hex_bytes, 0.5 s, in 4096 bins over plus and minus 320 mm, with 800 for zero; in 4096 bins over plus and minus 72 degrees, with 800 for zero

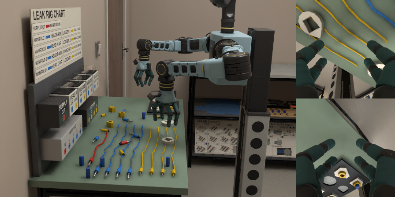R -18 448 2051, 0 100 0, 76 0 65, 34, tips 19 -25 131, 19 25 131, -19 25 131, -19 -25 131. L 80 472 1449, 0 100 2, -58 -1 82, 72, tips 19 44 131, 19 -44 131, -19 -44 131, -19 44 131. Base. Camera 542, 0 25 97, 100 -2 0

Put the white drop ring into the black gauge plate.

800800800800800800B1D8008008008008008008008008008008008008D06CE8AE807808744590800800800800800800800800800800800800800800800
